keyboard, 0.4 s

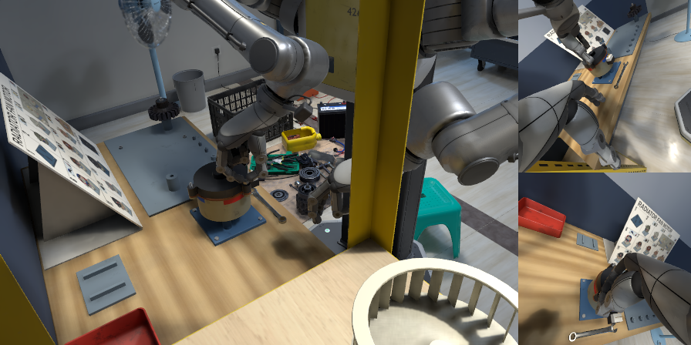R -62 442 627, 0 100 0, -100 0 -3, 0, tips 18 41 122, 19 60 124, 7 48 68, -11 47 60. L 123 485 556, 0 100 0, 98 0 -21, 104, tips 9 10 133, 26 -112 134, 7 -112 135, -11 -43 71. Base. Camera 553, -5 56 82, 100 8 0

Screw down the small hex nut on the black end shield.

R> d1 e14 L> x1
